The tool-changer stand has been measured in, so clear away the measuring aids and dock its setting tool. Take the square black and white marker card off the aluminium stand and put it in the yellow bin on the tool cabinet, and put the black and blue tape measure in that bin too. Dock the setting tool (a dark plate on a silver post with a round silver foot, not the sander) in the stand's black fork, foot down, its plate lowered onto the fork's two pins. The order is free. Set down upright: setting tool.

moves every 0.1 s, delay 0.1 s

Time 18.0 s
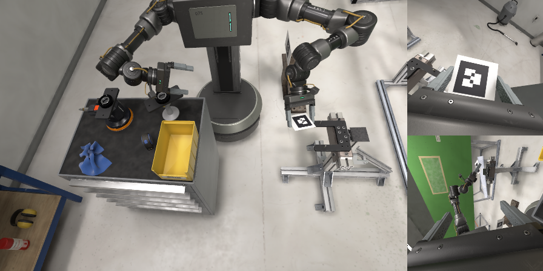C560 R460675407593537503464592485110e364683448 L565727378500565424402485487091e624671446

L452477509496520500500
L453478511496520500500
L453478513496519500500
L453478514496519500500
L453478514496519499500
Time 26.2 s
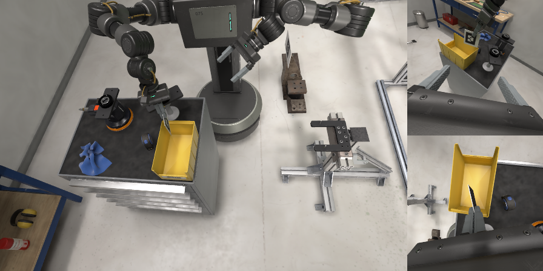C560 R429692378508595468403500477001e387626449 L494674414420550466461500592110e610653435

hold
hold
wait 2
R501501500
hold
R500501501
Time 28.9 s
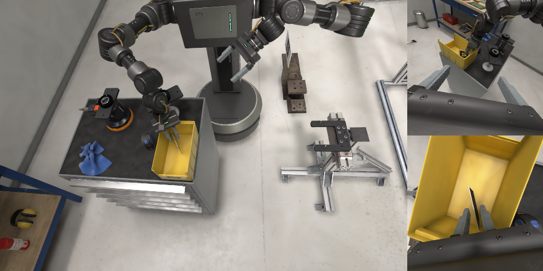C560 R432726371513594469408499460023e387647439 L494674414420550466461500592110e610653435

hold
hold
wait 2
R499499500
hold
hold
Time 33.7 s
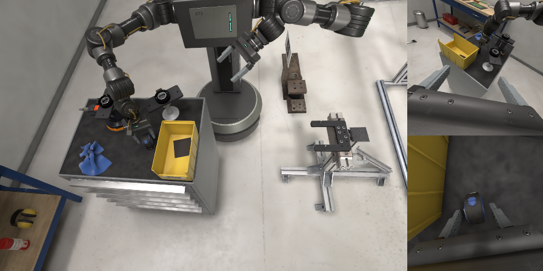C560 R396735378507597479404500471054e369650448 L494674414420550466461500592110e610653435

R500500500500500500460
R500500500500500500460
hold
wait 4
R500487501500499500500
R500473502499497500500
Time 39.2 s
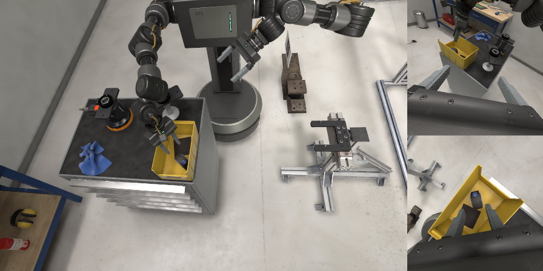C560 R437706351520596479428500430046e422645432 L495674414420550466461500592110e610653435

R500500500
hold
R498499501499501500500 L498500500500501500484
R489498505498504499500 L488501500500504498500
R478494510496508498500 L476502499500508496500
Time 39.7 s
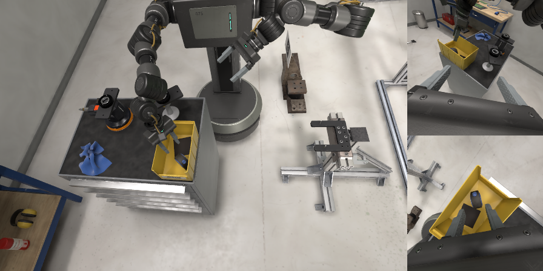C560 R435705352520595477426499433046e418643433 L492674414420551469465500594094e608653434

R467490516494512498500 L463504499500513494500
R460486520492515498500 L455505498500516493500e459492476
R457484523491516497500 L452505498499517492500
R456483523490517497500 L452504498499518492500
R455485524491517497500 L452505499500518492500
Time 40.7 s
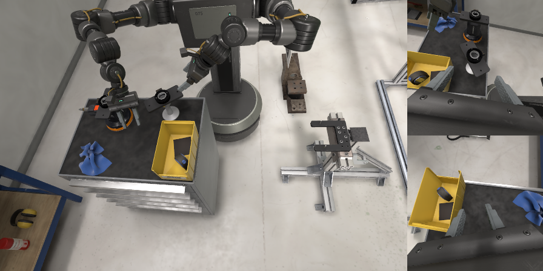C560 R392691374503581441401493485046e356638465 L446679412432572515525503597094e553642418

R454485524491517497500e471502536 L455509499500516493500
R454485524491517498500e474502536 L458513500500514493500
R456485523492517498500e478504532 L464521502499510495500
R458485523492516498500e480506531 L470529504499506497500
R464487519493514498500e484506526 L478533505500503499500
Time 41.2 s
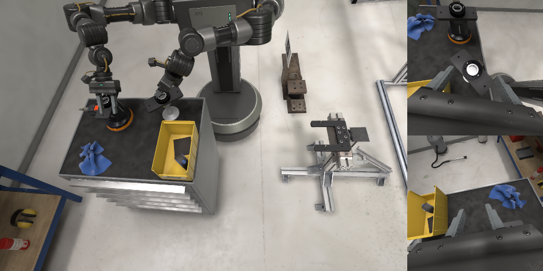C560 R367682388485569430402498519046e343640484 L424690414446579529547499588094e521639425

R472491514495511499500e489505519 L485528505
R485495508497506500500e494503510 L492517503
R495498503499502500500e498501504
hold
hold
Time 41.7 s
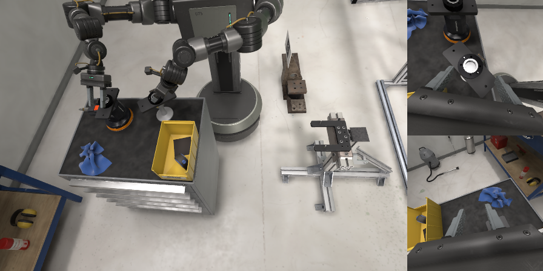C560 R361680391481567428403500526046e340642489 L421696415446579529547500588094e517644424

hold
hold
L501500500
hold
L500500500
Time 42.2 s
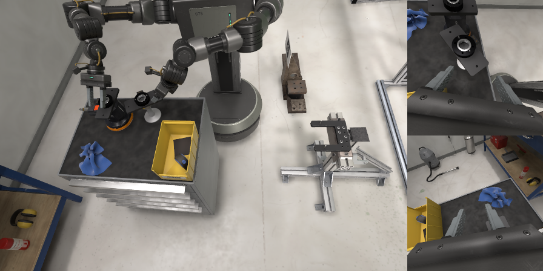C560 R361681391481567428403500526046e340642489 L421696415446579529547500588094e517644424

L492501500500500502500
L483501500502501504500
L473502501503501506500
L466502500504501507500
L462503501504502508500
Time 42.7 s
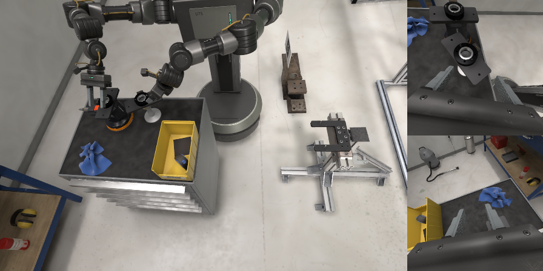C560 R361681391481567428403500526046e340642489 L409697416440572534549499587094e509648426

L463504501504502509500
L469507501504501508500
L475509500503501507500e482516508
L485511499e493510501
L492513500501500502500e499508499
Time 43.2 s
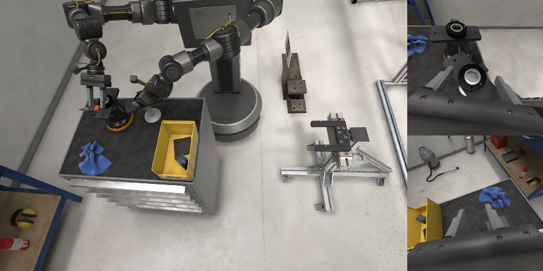C560 R361681391481567428403500526046e340642489 L396701416434564539551500586094e497656432

L498513500
L500511500
L501507499
L500502500
hold
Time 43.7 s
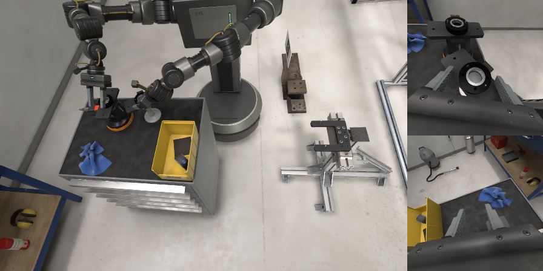C560 R361681391481567428403500526046e340642489 L396706416433563540551500586094e498659431

hold
L500500500500500500460
L500500500500500500460
L501500500500500500460
L501499500500500500460
L500499500500500500460
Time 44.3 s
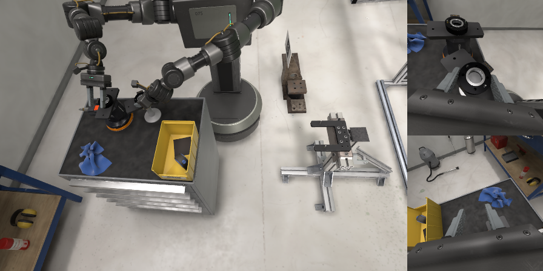C560 R361681391481567428403500526046e340642489 L396706416433563540551500586067e498659431

L500499500500500500490
L500499500500500500490
L500499500500500501490
hold
hold
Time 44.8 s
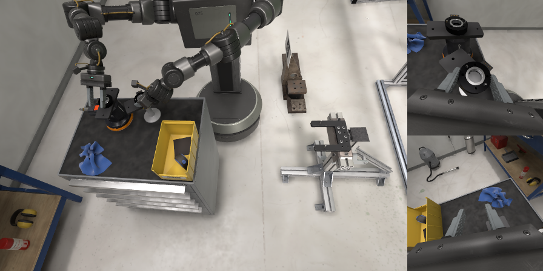C560 R361681391481567428403500526046e340642489 L396706416433563540551500586066e498659431

L500499499500500500500
hold
hold
hold
L501493500
L502486500
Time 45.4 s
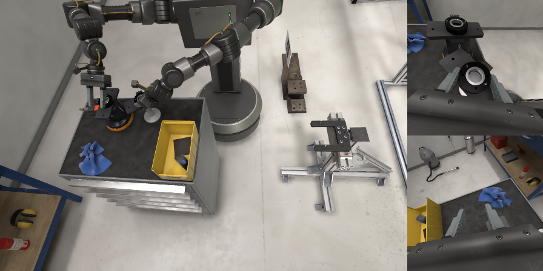C560 R361681391481567428403500526046e340642489 L395706416433563540551500586066e497659431

L507479500500499501500
L515478499500498501500
L529480497500496501500
L540485496500494501500
L551491495501493501500
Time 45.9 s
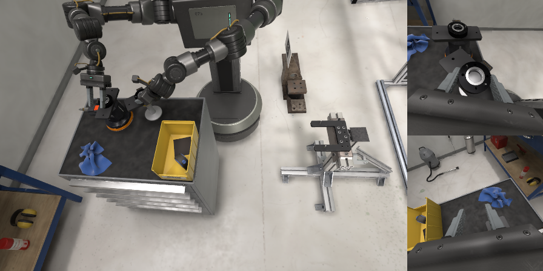C560 R361681391481567428403500526046e340642489 L405697415431564535545501589066e512652424

L557495495501493501500
L559496495501492501500
L559497496501492501500
L558497496501492500500
L558497495501492500500
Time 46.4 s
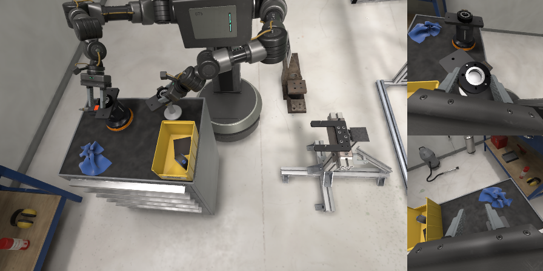C560 R361681391481567428403500526046e340642489 L432697411427563525533501594066e547652415

L557497495501492501500
L558497495501492501500
L558497495501492501500
L558497495500492501500
L558498495500492501500e557501519
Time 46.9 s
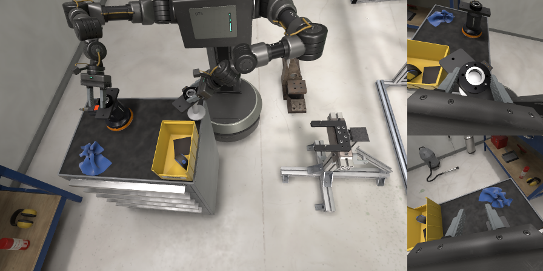C560 R361681391481567428403500526046e340642489 L464697407424563513517500599066e578654418

L557499495500492501500
L556504495500492500500
L554511495501492500500
L551519495501492501500
L549526495500491501500
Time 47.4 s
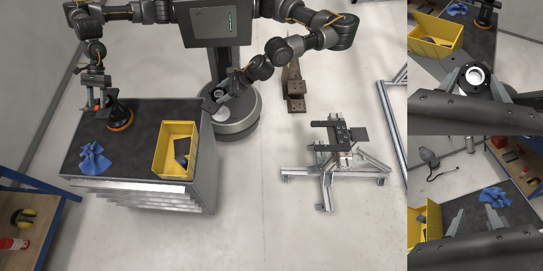C560 R361681391481567428403500526046e340642489 L490701404423563503503500600066e604658430

L547530496500491501500
L547532496500492500500e536520528
L547533496501492500500e532517529
L546531496501492501500
L546532497501491501500
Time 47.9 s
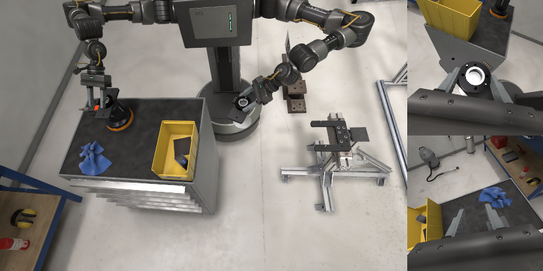C560 R361681391481567428403500526046e340642489 L517719401423563489486500599066e622669444

L547533497500491500500
L546532497500492500500
L546532496500492500500
L547532496500491501500
L546532497500491501500
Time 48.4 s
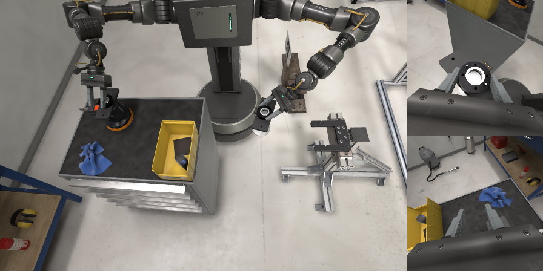C560 R362681391481567428403500526046e340642489 L541738398426563477471500596066e634678459

L547533497501491500500
L546532497501492500500
R499500501 L546532496500492500500e507505516
L546532496500491500500e506505515
L547530497500492500500e505505513
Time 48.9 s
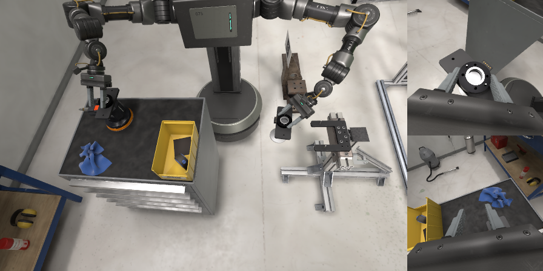C560 R362680391481567428403500526046e340642489 L562754395429563467458500591066e638682469

L547527498500493500500e504505510
L546519497500494500500
L544513497500496500500
L544507497
L542504498
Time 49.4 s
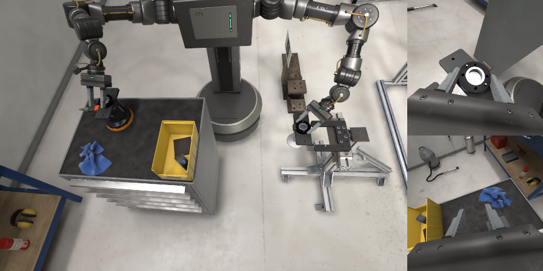C560 R362681391481567428403500526046e340642489 L586767393433563461449499586066e640684473

L541502498
L539502498
L534500498
L526500498
L515498499
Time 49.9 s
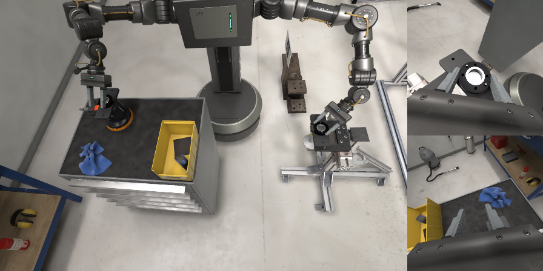C560 R362681391481567428403500526046e340642489 L606769391433563461449499586066e639685472

hold
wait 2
L500497501
hold
L500496502
L499496502499499501500
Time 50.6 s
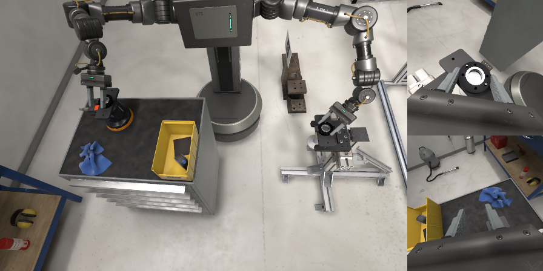C560 R362681391481567428403500526046e340642489 L608769391433563461449499586066e639685472

hold
hold
hold
hold
L500499500
L500501500499501500500
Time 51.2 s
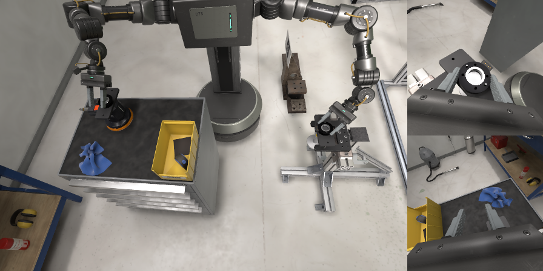C560 R362681391481567428403500526046e340642489 L608769391433563460448500586066e639685473

L500502500
L500503501
L500503501
L500502501
L500501500
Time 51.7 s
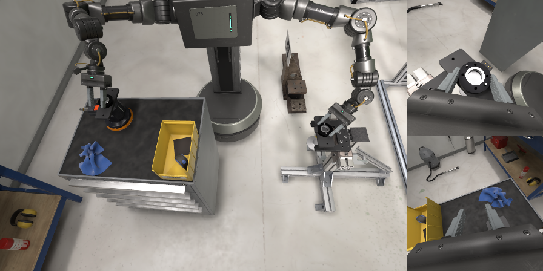C560 R362681391481567428403500526046e340642489 L608772391433563460449500586066e639687471

L500502501
L500503501
L500503501
L500503501
L501503501
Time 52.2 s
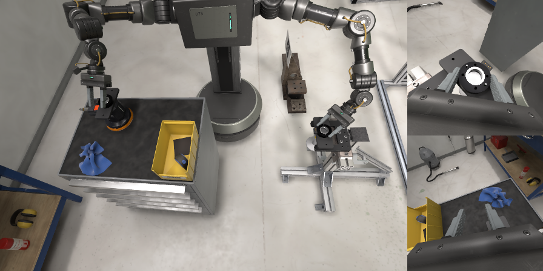C560 R361681391481567428403500526046e340642489 L608776391433563460449500586066e638689470

L501503501
L501502501
L501502501
L501502501
L501503501
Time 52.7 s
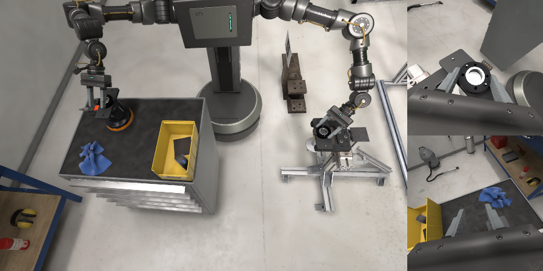C560 R362681391481567428403500526046e340642489 L608778391433563460449500586066e637690469

L501503501
L501503501
L501503501
L501503501
L500504500500500500528
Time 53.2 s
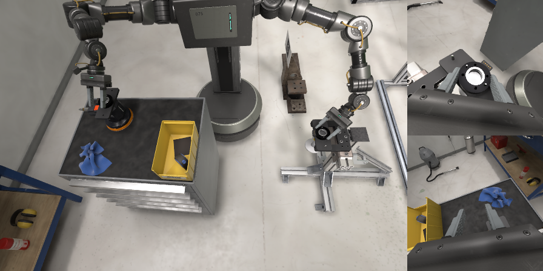C560 R362681391481567428403500526046e340642489 L608781391433563460449500586066e636693468

hold
L501501500
L501501501
hold
hold
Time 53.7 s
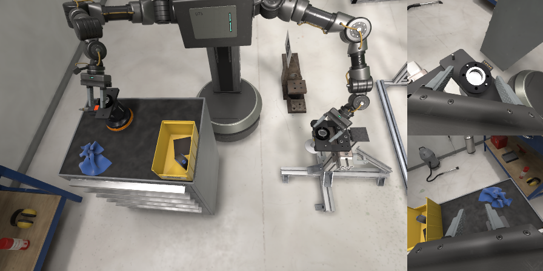C560 R361681391481567428403500526046e340642489 L608782391433563460449500586094e636693468

hold
hold
L500500500
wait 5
L500500500
hold
hold
L500492500
L501483501499500499500
